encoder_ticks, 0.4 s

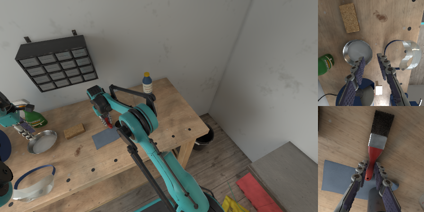R joints -18 56 115 0 90 2, 692 35 25, 0 0 -100, 27 -96 0, 19. L joints 17 35 100 0 90 -97, 630 360 202, 0 0 -100, -99 -17 0, 35. Torso joints 159. Camera 49 -32 786, 61 -29 -74, -42 -91 0
1846,2689,3357,2049,3068,2074,19,2240,2441,3185,2047,3071,943,35,159

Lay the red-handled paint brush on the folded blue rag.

1838,2677,3318,2049,3070,1916,0,2240,2441,3185,2047,3071,943,35,159
